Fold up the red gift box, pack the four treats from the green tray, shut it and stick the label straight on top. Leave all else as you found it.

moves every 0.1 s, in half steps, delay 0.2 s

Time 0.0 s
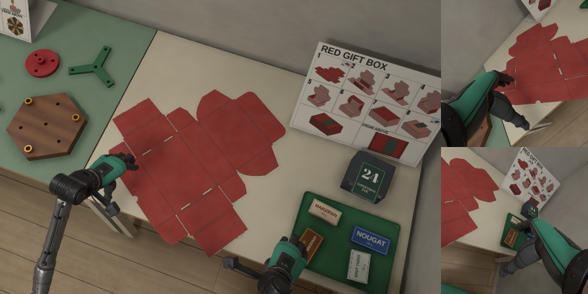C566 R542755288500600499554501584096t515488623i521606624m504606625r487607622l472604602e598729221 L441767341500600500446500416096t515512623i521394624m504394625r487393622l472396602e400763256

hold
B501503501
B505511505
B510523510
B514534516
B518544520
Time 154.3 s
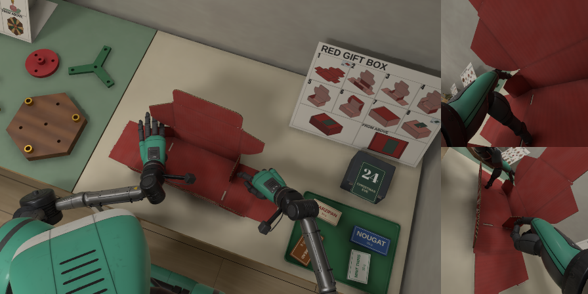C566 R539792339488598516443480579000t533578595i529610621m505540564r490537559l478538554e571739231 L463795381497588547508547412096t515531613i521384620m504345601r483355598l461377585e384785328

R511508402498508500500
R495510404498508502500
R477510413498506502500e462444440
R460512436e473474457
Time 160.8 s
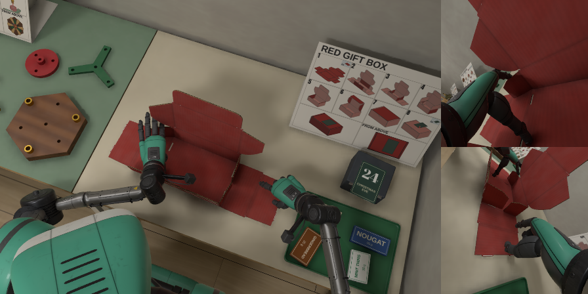C566 R550792339499599514434489574043t523516627i519607624m506542570r490539563l478538557e571742233 L463795381497588547508547412096t515531613i521384620m504344599r483355598l461377585e384786328

Rt496489497l500501502
Rr500501501
R501504504t499508501i500496501
R502508502t500511501i500490501
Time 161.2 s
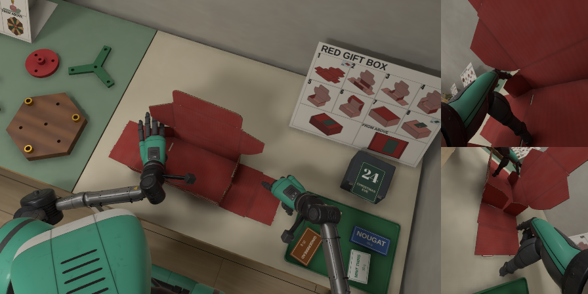C566 R550792339499599514434489574071t515488623i515604624m506543574r491540566l479539559e571742233 L463795381497588547508547412096t515531613i521384620m504344599r483355598l461377585e384786328

R502512502t500511501i500488501r499500500
R502512502t500509499i500491500
R501514504t500510493i500491491
R501516504t500512486i500490486
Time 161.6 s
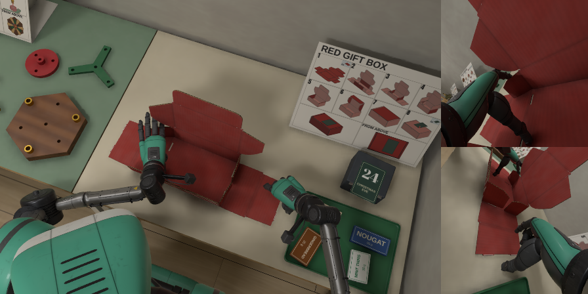C566 R550794339499599514434489574052t515501624i515591626m506543574r490540566l479539560e571743233 L463795381497588547508547412096t515531613i521384620m504344599r483355598l461377585e384786328

R502520502t501511484i501489483
R502522502500502500500t501509488i501492489
R502528502i501497495
R499532504t499500500i500501500
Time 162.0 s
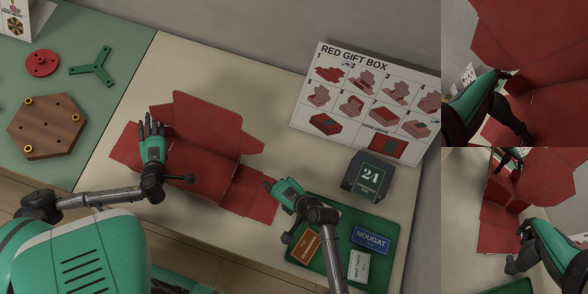C566 R550797338499599514435489575030t516515609i516577609m506543574r490540566l479539560e571744233 L463795381497588547508547412096t515531613i521384620m504344599r483355598l461377585e384786328

R499534504t500501499i500499500
R500530502
R502524502
R502518502
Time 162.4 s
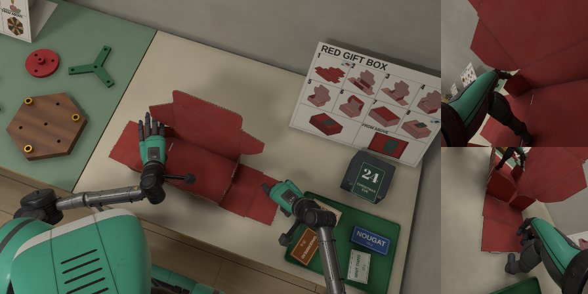C566 R550804338499599514435488575027t516518607i516576608m506543574r490540566l479539560e570747233 L463795381497588547508547412096t515531613i521384620m504344599r483355598l461377585e384786328

R501512504
hold
R500504502
hold
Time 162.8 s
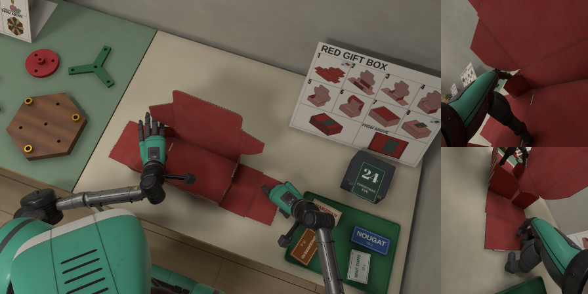C566 R550805338499599514435488575026t516518606i516575608m506543574r490540566l479539560e570748233 L463795381497588547508547412096t515531613i521384620m504344599r483355598l461377585e384786328

hold
R499504506
R495504507
R490504508
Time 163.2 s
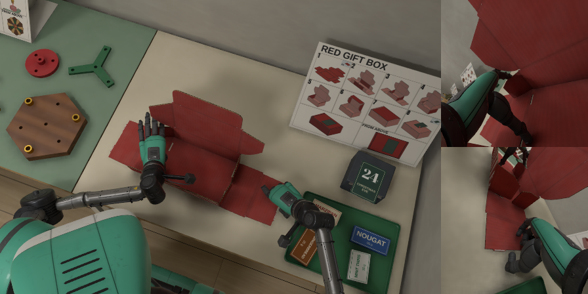C566 R550805338499599514435489575026t516519606i516575608m506543574r490540566l479539560e570748233 L463795381497588547508547412096t515531613i521384620m504344599r483355598l461377585e384786328

R488504508
R488504508
R502502502
R504504503t501501500
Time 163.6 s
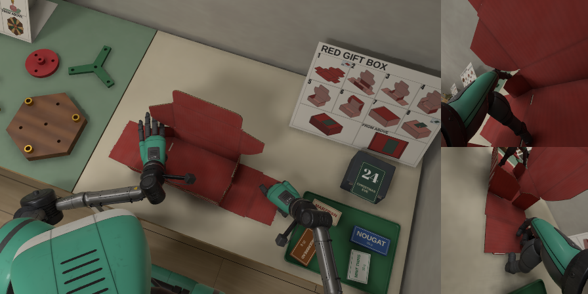C566 R549805339499599514435489575027t515517607i516575608m506543574r490540566l479539560e570748234 L463795381497588547508547412096t515531613i521384620m504344599r483355598l461377585e384786328

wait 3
Rt501501501
hold
R497504506
R493504507
R493504507t501501500
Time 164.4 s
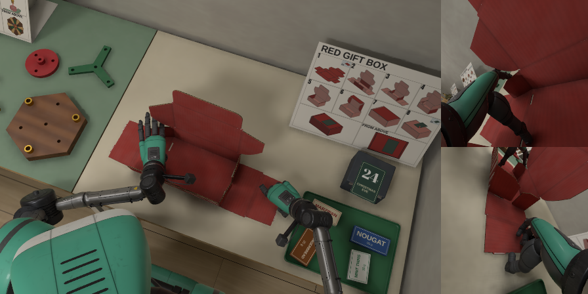C566 R549805339499599514435489575026t516518607i516575608m506543574r490540566l479539560e570748234 L463795381497588547508547412096t515531613i522384620m504344599r483355598l461377585e384786328

R493500507500500500500
R495496507498500498500
R495490507497500495500
R493484507497500493500t502503499
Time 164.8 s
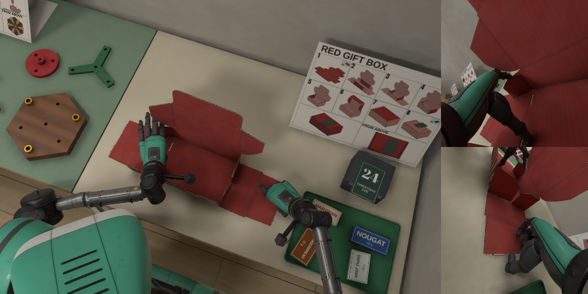C566 R549805339500599514435489575028t515517607i516575608m506543574r490540566l479539560e570749234 L463795381497588547508547412096t515531613i521384620m504344599r483355598l461377585e384786328

R491480506495500491500t502503498
R488478508495500491500t502504498
R484476509494500489500
R480474511494500487500t502505497
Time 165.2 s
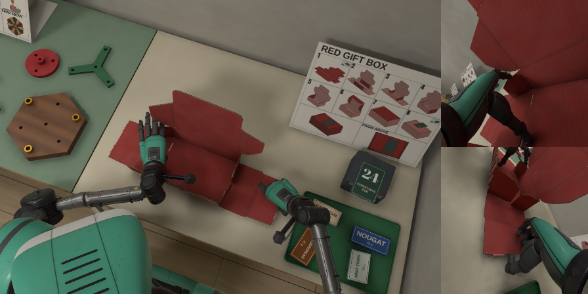C566 R548802339505599511434495575028t516516608i516575608m506543574r490540566l479539560e570748235 L463795381497588547508547412096t515531613i521384620m504344599r483355598l461377585e384786328

R478472512493500484500
R473472516493500484500t503505497
R466474518493500484500t503505497
R462478520493502483500t503505497
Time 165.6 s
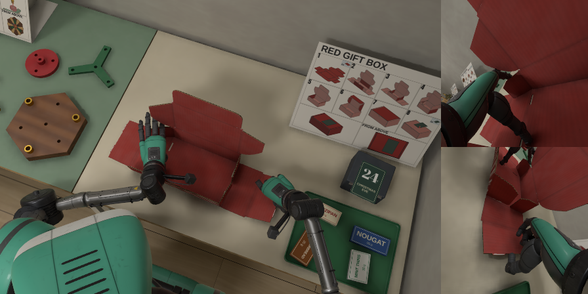C566 R546796340515599507434505575027t516518607i516575608m506543574r490540566l479539560e570749239 L463795381497588547508547412096t515531613i521384620m504344599r483355598l461377585e384786328

R462484522493502483500t504504498
R471494517494500489500t504503498
hold
Rt502501500
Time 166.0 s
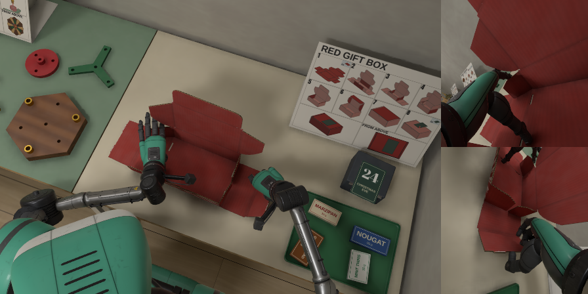C566 R540790343528596502435517574024t517521605i516575608m506543574r490540566l479539560e569753247 L463795381497588547508547412096t515531613i522384620m504344599r483355598l461377585e384786328

Rt501500500
R499510504t501499501
R510506502
R523500496501500504500t501499501
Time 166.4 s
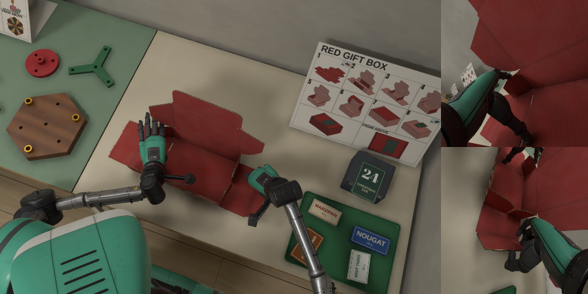C566 R540790343528596502435517574024t517521605i516575608m506543574r490540566l479539560e569753248 L463795381497588547508547412096t515531613i522384620m504344599r483355598l461377585e384786328

R530498493506500511500t501499501
R530500489509498516500t498498501
R528512491512496522500
R528520493514494527500
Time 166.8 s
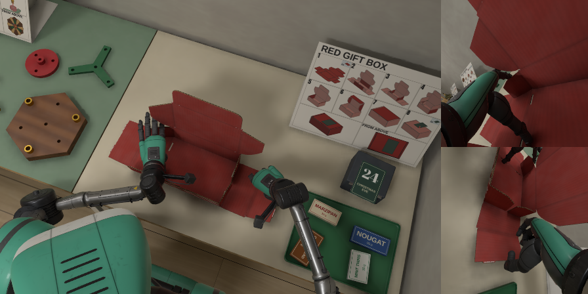C566 R544790342523597504434512574025t518520606i516575608m506543574r490540566l479539560e570749241 L463795381497588547508547412096t515531613i522384620m504344599r483355598l461377585e384786328

R528526493515494531500
R526528492515496531500
R521534496514496527500
R517538497512496522500
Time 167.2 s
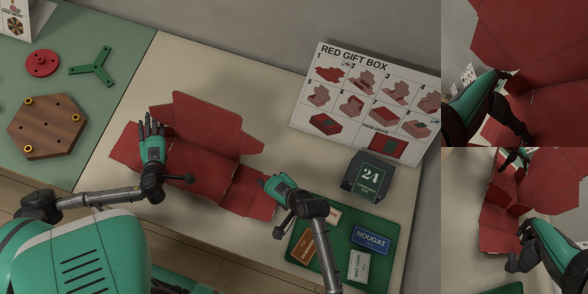C566 R549793339504599515431492572026t517519607i516575608m506543574r490540566l479539560e571744233 L463795381497588547508547412096t515531613i522384620m504344599r483355598l461377585e384786328

R510544500507498516500
R504548503503500509500
R491536506
R482516511
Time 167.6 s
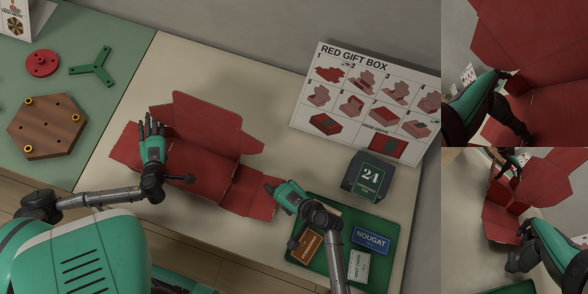C566 R551802339489597522432477569026t517519607i516575608m506543574r490540566l479539560e569748232 L463795381497588547508547412096t515531613i522384620m504344599r483355598l461377585e384786328

R479500513
R479496513500498500500
R480490511498496500500
R480482511498496498500
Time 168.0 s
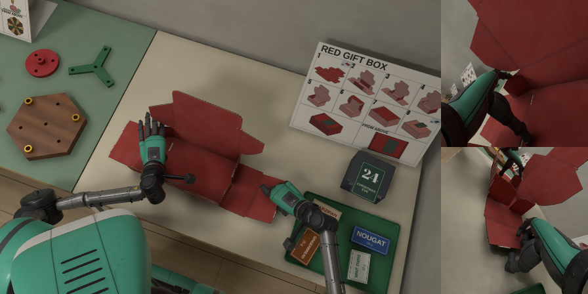C566 R548803340489597522432477569026t517519607i516575608m506543574r490540566l479539560e569750233 L463795381497588547508547412096t515531613i522384620m504344599r483355598l461377585e384786328

R480474511496494497500
R480466511496494497500
R478464510496494497500e505490515
R472464507495494495500e505492515
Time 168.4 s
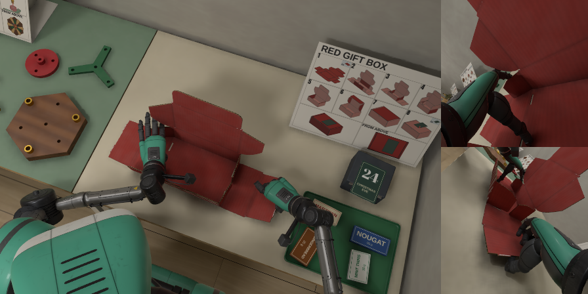C566 R543799341490597520429479567026t517518607i516575608m506543574r490540566l479539560e569751235 L463795381497588547508547412096t515531613i522384620m504344599r483355598l461377585e384786328

R467466504493490493500e503498519
R463468502492488490500
R475478502
hold
